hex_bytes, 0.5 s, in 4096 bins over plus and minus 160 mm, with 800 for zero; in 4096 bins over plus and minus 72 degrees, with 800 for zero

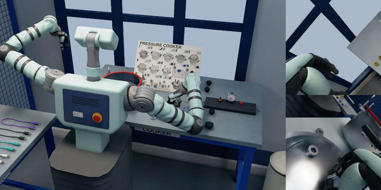R 163 1048 1581, 0 100 0, -99 0 12, 6, tips 14 26 91, 15 53 92, 6 36 62. L -477 781 1847, 0 100 0, -29 0 -96, 37, tips 13 -15 105, 20 -64 106, 5 -64 105. Base. Camera 1924, -1 52 85, 100 1 0

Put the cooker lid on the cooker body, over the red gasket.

800800800800800800FFF80282E8028187968048008008008008008008008008008BF800800800800800800800800800800800800
